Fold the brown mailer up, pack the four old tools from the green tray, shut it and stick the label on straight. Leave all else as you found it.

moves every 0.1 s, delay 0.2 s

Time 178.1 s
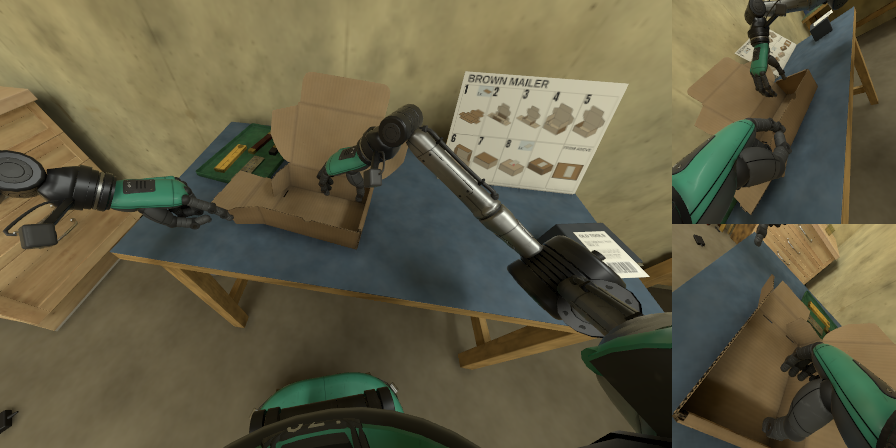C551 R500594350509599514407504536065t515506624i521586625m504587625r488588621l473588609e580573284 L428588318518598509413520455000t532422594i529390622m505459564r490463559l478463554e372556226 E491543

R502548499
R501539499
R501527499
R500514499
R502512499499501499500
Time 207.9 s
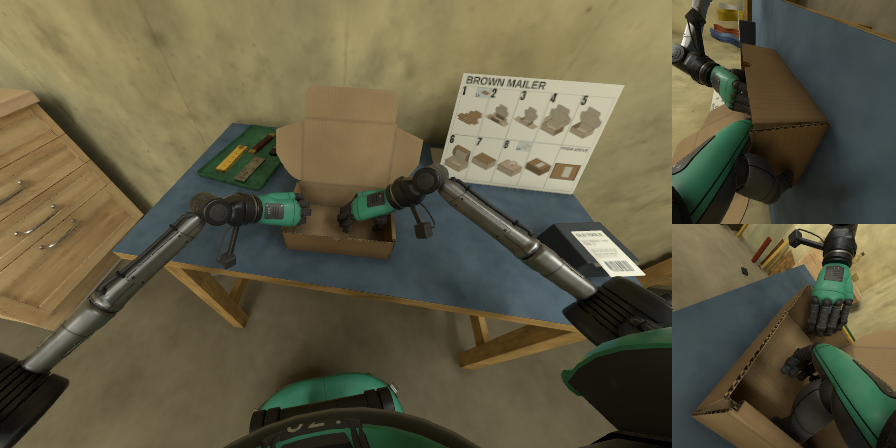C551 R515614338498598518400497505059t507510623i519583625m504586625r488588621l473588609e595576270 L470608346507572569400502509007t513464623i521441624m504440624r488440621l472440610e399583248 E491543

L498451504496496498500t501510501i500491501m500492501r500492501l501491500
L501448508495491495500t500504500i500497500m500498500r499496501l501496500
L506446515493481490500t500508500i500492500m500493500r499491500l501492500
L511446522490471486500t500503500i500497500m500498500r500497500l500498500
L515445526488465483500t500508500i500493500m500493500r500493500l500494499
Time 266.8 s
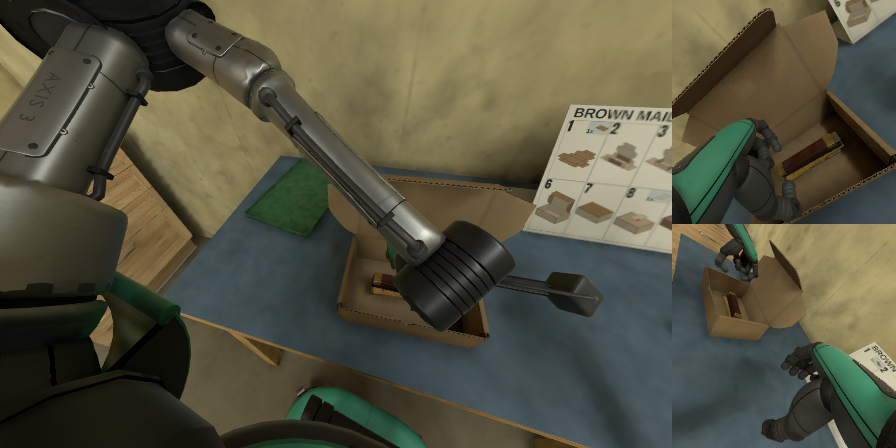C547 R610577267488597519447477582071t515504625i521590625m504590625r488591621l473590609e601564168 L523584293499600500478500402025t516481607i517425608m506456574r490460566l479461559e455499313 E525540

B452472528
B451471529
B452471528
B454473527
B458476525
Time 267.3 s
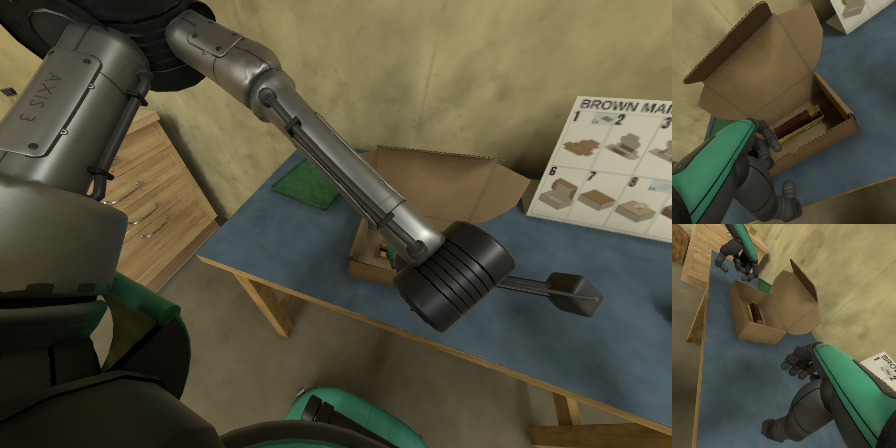C547 R610577267488597519447477582071t515504625i521590625m504590625r488591621l473590609e601564169 L523584293500600500478500402025t516481607i517425608m506456574r490460566l479461560e455499315 E525540

B464479521
B471483516
B480489511
B489495506
hold
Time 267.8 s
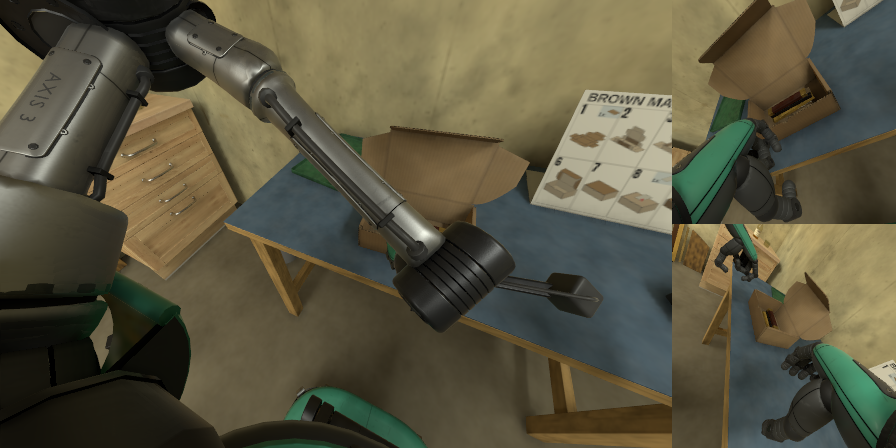C547 R610577267488597520447477582071t515504625i521590625m504590625r488591621l473590609e601564169 L523584293499600500478500402025t516481607i517425608m506456574r490460566l479461560e455499314 E525540

hold
hold
hold
hold
hold
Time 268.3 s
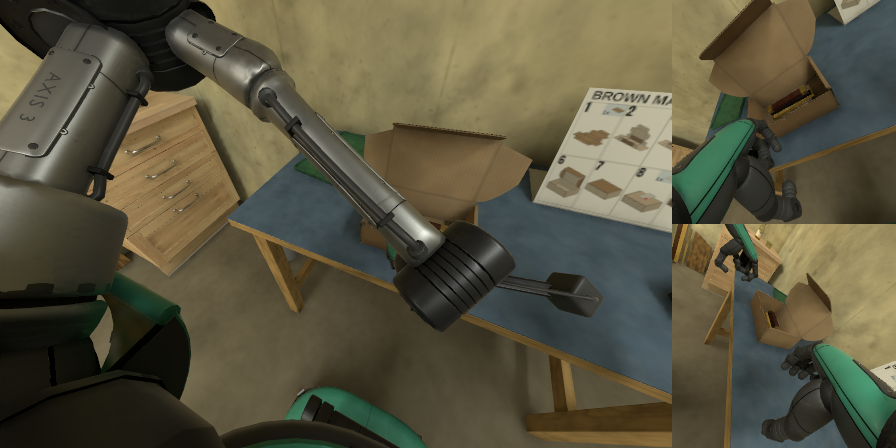C547 R610577267488597519447477582071t515504625i521590625m504590625r488591621l473590609e601564167 L523584293499600500478500402025t516481607i517425608m506456574r490460566l479461560e455499312 E525540

hold
hold
E488498
E462493
E433488
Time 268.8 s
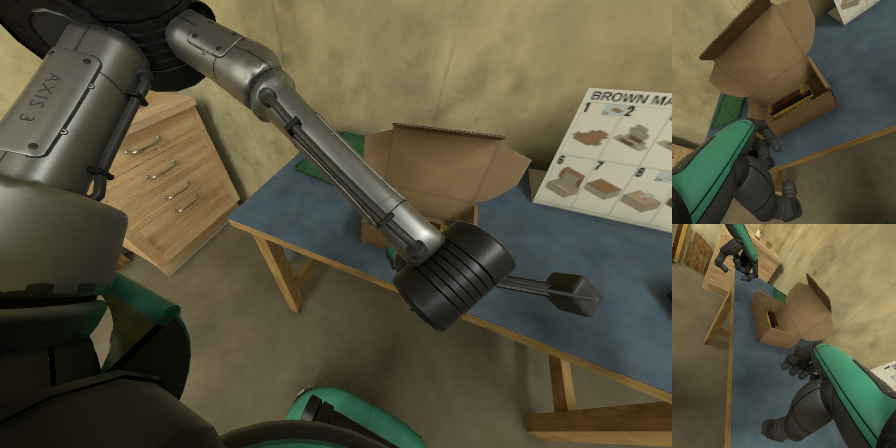C547 R610577267488597519447477582071t515504625i521590625m504590625r488591621l473590609e601564167 L523584293499600500478500402025t516481607i517425608m506456574r490460566l479461560e455499312 E525540

E416485
E423486
E448490
hold
hold
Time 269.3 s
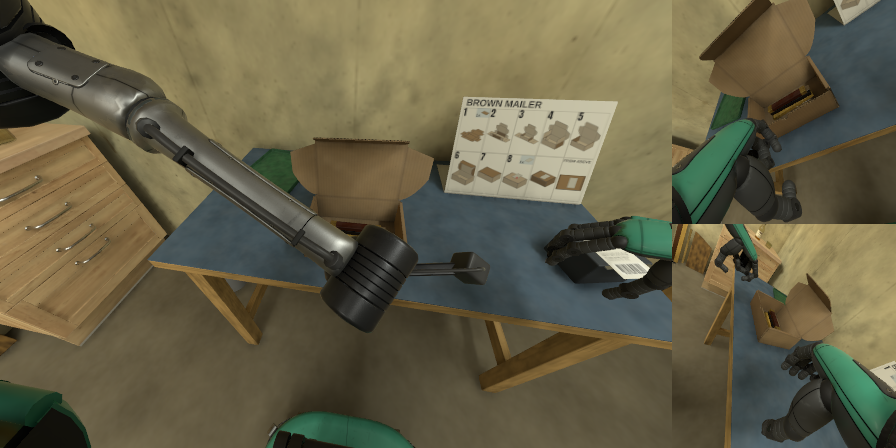C545 R591579300482597514424477561071t515504625i521590625m504590625r488591621l473590609e614565203 L500586298499600500510500400025t516481607i517425608m506456574r490460566l479461560e429500294 E506537

hold
hold
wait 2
Le498505502
Le493519507
Le489533511
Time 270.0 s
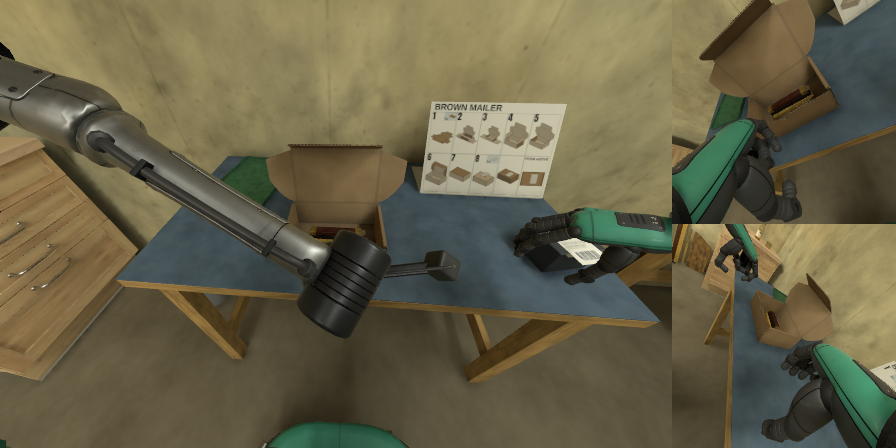C544 R586579306481597513421477556071t515504625i521590625m504590625r488591621l473590609e615566210 L496586298499600500516500401025t516481607i517425608m506456574r490460566l479461560e425501290 E503536

Re500500499 Le487542512
Le489544510
Le490546508
Le493544505
Le495544503
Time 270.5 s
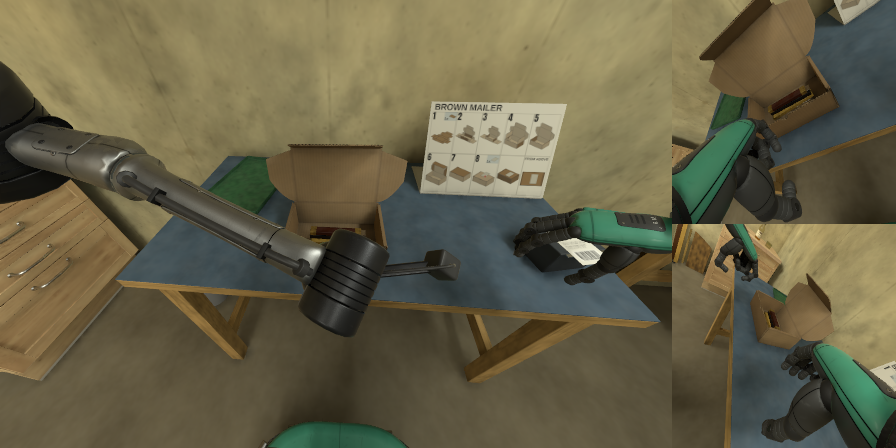C544 R586579306481597513421477556071t515504625i521590625m504590625r488591621l473590609e615566210 L496586298499600500516500401025t516481607i517425608m506456574r490460566l479461560e421516295 E503536

Le496543501
Le498544499
Le500542496
L500500500500499500500e501536495
Le501521497
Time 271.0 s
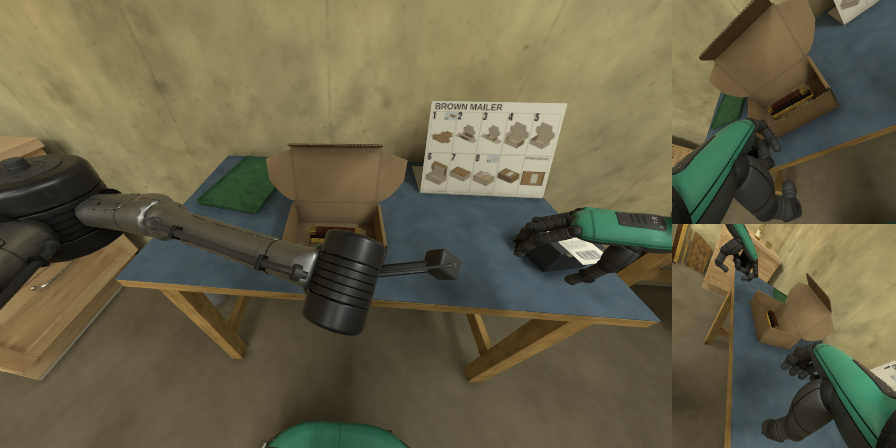C544 R586579305481597513421477556071t515504625i521590625m504590625r488591621l473590609e615565210 L496585298499600499515500401025t516481607i517425608m506456574r490460566l479461560e418538296 E503536

hold
L500500500
hold
hold
R487495514492505513500t500497500i500503500m500503500r500503500l500504499 L493494534502502485500t499502500i499498500e458488485
R475490528485511525500m500504500 L483488566503503471500t499503500e423495464
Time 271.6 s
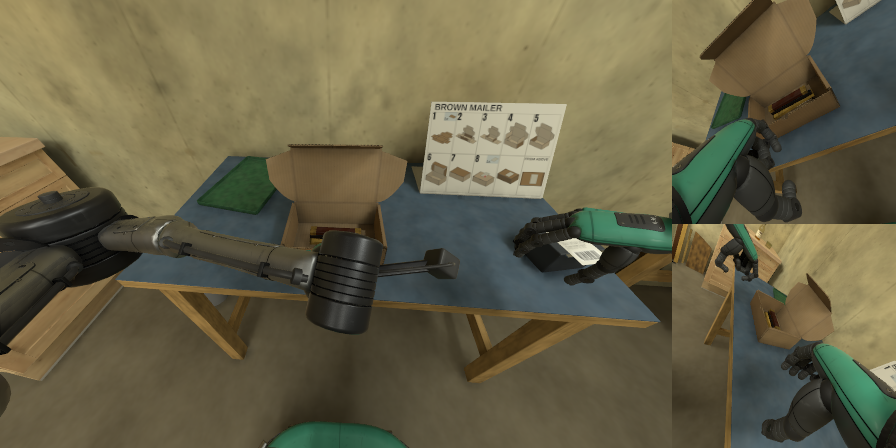C544 R586579306481597513421477556071t515504625i521590625m504590625r488591621l473590609e615566210 L496586298499600499516500401025t516481607i517425608m506456574r490460566l479461560e418548295 E503536

R468488537481514531500t500495500i500505500m500505500r500505500l499505498 L462483577504503463500t499506504i499494504e406515436
R466489536481514532500t500497500i500502500m500503500r500502500e504492529 L444486562504503463500t500502500i500499500e413519418
R467489535481514533500t500495500i500505500m500505500r500505500l500504498e498504528 L435485539505503463500t499506506i499495506
R468490533481514533500t500497500i500503500m500503500r500503500e492517526 L437483518506504463500t499503503i499497503
R474492529483513528500t500495500i500505500m500505500r500505500l500504498 L451483509505503467500t500507510i500492511
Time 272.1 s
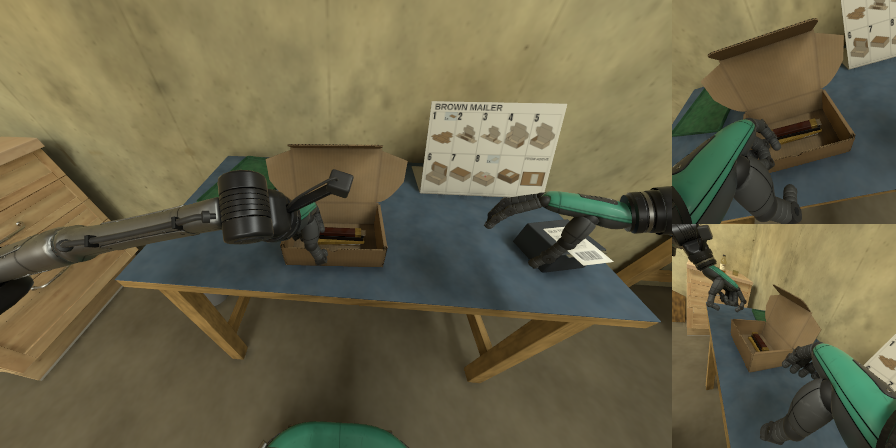C544 R574575317448585498442466574080t515499625i521595625m504595625r487595621l472596607e619559220 L486581322541591501511496401032t515486609i516420610m506456574r490460566l479461560e387550274 E503536

R479494524487511522500 L464486511504502473500t500506509i500495508
R482496520489509519500r500503500 L474490514503502478500
R482496519490508517500t500497499i500503500m500504500r500504500l500503499 L476492515502502480500t500500502i500499502
R484496515491507515500 L479493515502501483500t500502503i500497504
R487496512493506512500 L481494516502500486500t501502504
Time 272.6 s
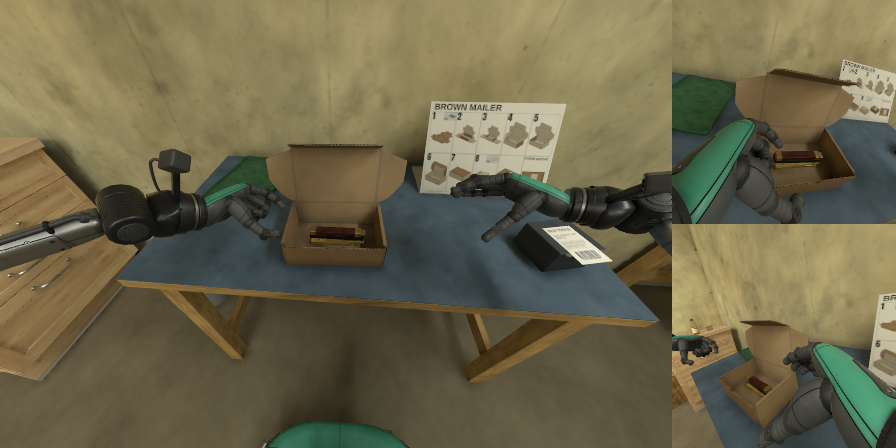C544 R560570331415552493474470592092t515493625i521601625m504600625r487601622l472600604e615567230 L466573330581559502504499400044t515494620i515412621m506456574r490460566l479461560e369540244 E503536

R489497510494505511500 L484496515501500488500t501503503
R489497511494505511500 L486497514501500488500t502502501
R488498511493505511500 L487497514501501487500t499501500e502517501
R487497512493505512500t501499500i500501500m500501500r500501500l500502499 L484496516501501486500t499502500i500498500e504524502
R479495519488508519500t501497499i500503499m500503500r500503500l500504498 L475493526502502478500t499503500i500497500e511545506
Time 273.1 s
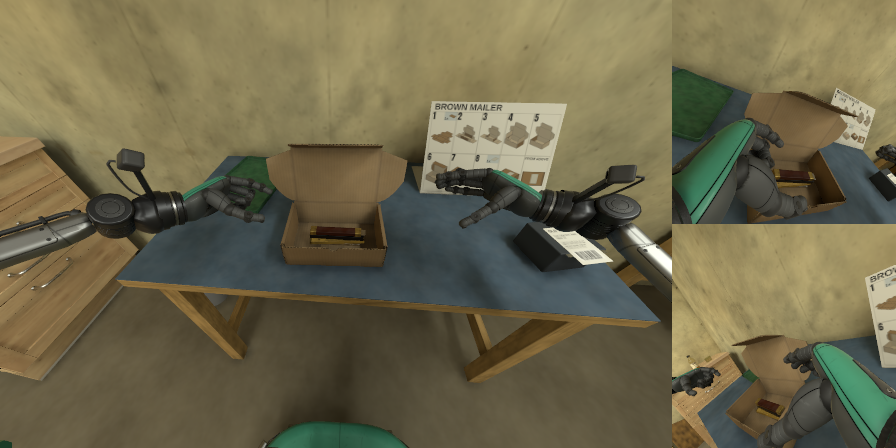C544 R553568337405531497489478597096t514490624i521603625m504604625r487604622l472601604e611572233 L457569338593537502502500400048t516497625i515409625m506456574r490460566l479461560e369540242 E503536

R473494525485511525500i500502499 L468490534503503471500i500497500e521562511
R478496519488509519500 L474494526503502477500
R490498509 L488498511501500489500
hold
R502499498500500500500 L502499498500500500500
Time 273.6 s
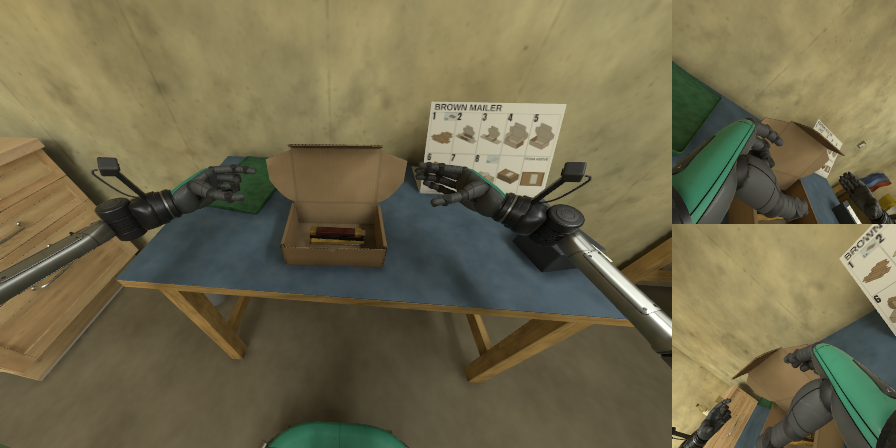C544 R543565347400501506506496600096t515488623i521603625m504606625r487607622l472604602e606578237 L446564350600502499499504400053t515500624i515406625m506456574r490460566l479461560e375561245 E503536

hold
hold
hold
hold
R500499498
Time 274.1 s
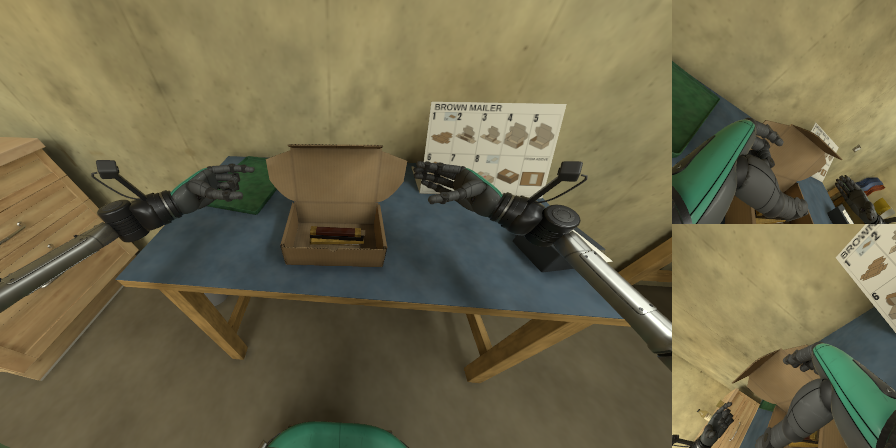C544 R543564347400500507507497600096t515487623i521602625m504606625r487607622l472604602e606578237 L445564351600500499499504400053t515500624i515406625m506456574r490460566l479461560e375562246 E503536

hold
R499499499
hold
hold
hold
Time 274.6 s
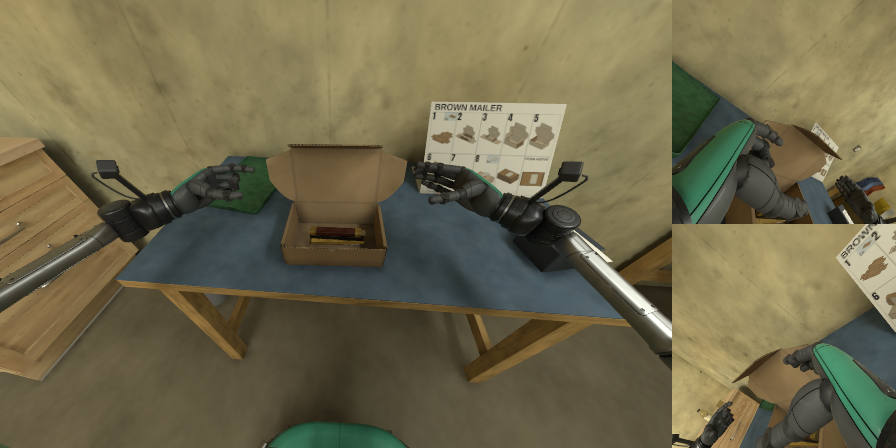C544 R543564347400500507507497600096t515487623i521602625m504606625r487607622l472604602e606578237 L446564351600500499499504400053t515500624i515406625m506456574r490460566l479461560e375562246 E503536

hold
Lt502499500i500498500
Lt525485501i502487497m500500511r500501504
Lt550458490i505472490m498479541r499496528l501502509
Lt553434472i508464481m497430548r495459553l494484537
Lt525422456i509468478m499398517r491407534l484443541
Lt491434458m501418489r492403501l479420515
